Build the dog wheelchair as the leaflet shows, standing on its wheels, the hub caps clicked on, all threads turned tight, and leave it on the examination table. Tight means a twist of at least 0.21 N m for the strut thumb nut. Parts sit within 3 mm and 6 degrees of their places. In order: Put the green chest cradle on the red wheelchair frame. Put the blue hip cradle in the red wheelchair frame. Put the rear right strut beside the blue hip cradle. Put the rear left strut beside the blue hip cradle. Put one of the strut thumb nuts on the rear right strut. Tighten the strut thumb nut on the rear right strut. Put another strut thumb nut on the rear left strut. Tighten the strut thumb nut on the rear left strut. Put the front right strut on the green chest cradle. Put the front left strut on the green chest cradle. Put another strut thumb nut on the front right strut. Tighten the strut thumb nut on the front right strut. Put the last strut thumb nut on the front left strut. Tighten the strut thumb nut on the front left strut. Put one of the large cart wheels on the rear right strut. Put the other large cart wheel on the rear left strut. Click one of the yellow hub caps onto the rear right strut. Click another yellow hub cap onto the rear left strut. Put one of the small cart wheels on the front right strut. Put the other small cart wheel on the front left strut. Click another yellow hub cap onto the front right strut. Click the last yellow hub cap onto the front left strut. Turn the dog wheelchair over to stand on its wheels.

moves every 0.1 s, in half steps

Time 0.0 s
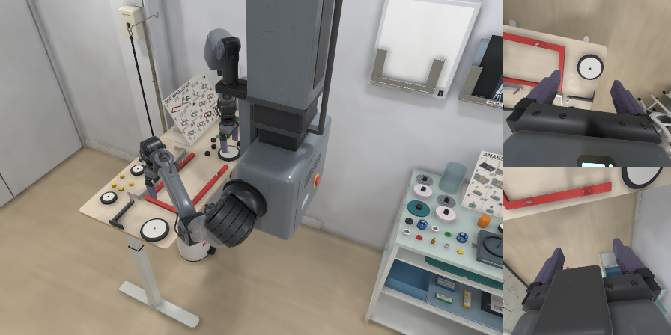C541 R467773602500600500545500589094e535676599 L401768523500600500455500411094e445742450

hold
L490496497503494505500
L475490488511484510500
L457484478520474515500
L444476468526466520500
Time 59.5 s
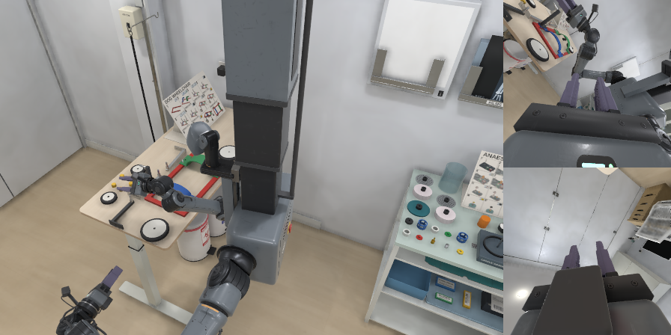C541 R351773537407521529488559420034e462819543 L378774432536501593559422479031e432763333

R469432393549474509500e455466504
R471432393549476511500e458466500
R475436389551476511500e460464498
R479444390553478511500e462464499
R481450392555478512500e464466499
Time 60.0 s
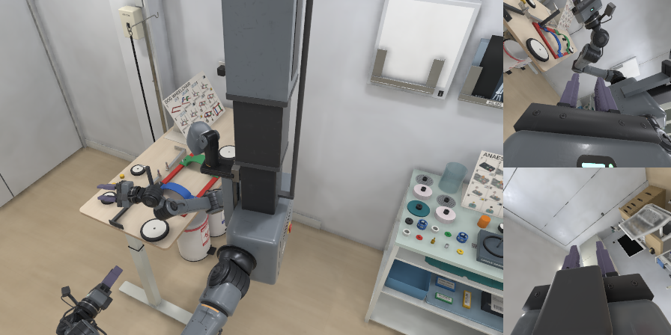C541 R343756507401501513495590457034e450809543 L378773432536501593559422479031e432763333

R484456399555480512500e468466500
R487462403557482514500e471466502
R487470405557482514500e473466504
R488478411557482514500e475466509
R489484420556484516500e478466511
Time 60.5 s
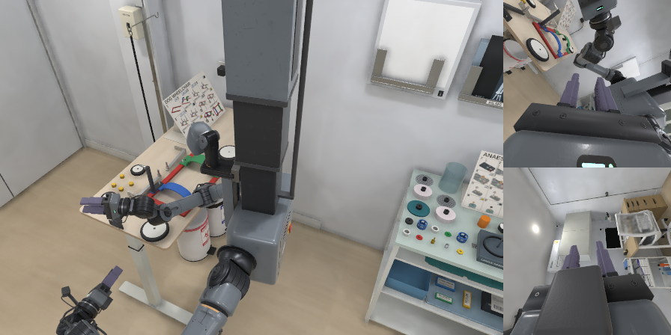C541 R339747481401487493486599510034e441799544 L378773432536501593559422479031e432763333

R488492428556484516500e480466511
R487498434557486514500e482464514
R484506443557488514500e482462516
R481512451556488516503e483462518
R479518461556488516500e485462520
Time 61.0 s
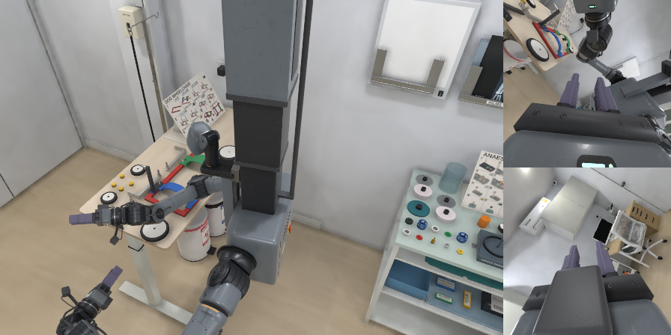C541 R334748464405482473470576557034e436789547 L378773432536501593559422479031e432763333

R476522470557488514500e487458522
R472528484557490514500e488456525
R466530495557490514500e490456525
R463534507559490514500e492454527
R461538519559490514500e494450527
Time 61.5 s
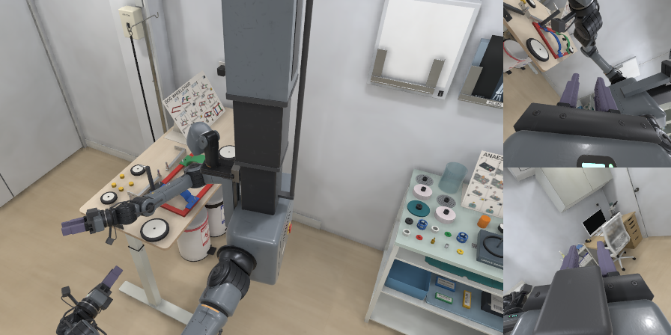C541 R325757462411490456455530584037e433776554 L378773432536501593559422479031e432763333

R457540534559490512500e494450525
R453540548557492510500e495448523
R449544563559492508500e497444524
R448544580560490506500e501442524
R450544594556490502500e501444520
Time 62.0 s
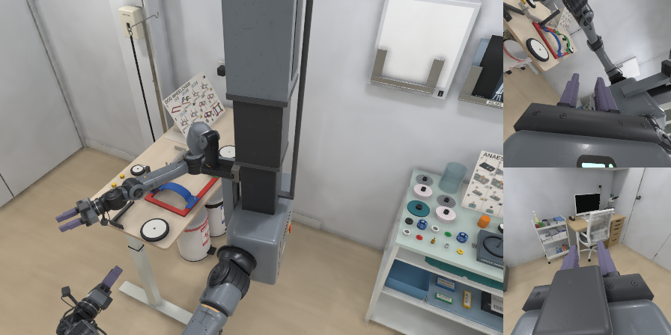C541 R312769480415511448447478582037e432762560 L378773432536501593559422479031e432763333

R455542605553492497500e504446517
R462542612549492495500e504450513
R470542615546492492500e499454508
R481546619540492485500e499460504
R494548616535490481500e500460500
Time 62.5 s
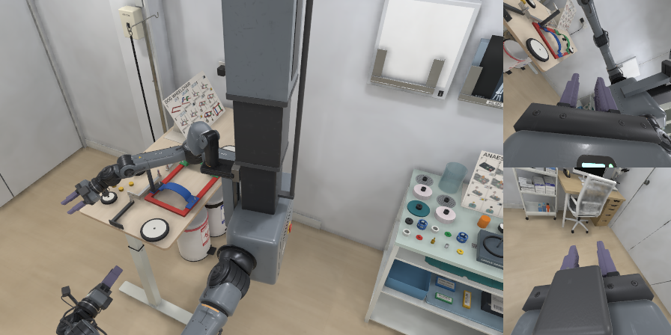C541 R304781512422540452438452561037e432749563 L378773432536501593559422479031e432763333

R508558612532490476500
R525564611527490469500
R541572599519490464500
R553582586515492462500
R567588570510492457500
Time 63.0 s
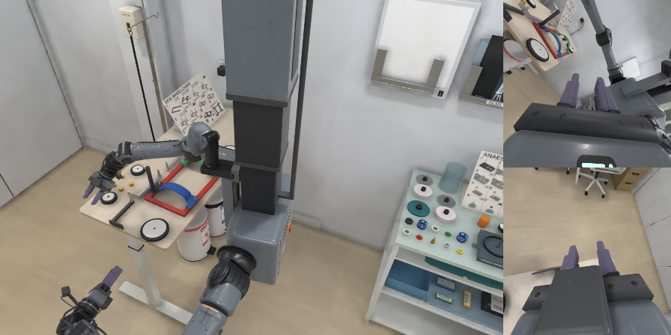C541 R315801539444570456419464545037e431744561 L378773432536501593559422479031e432763333

R571586554506494456500
R546554529502496472500
R515520506
hold
hold
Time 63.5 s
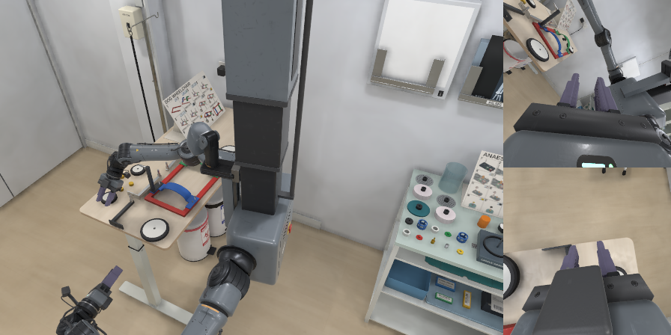C541 R323810544458579455413478543037e429746556 L378773432536501593559422479031e432763333

R539540511499500480500
R572576522499498462500
R565578515499498467500
R538562503499498480500
R518536501
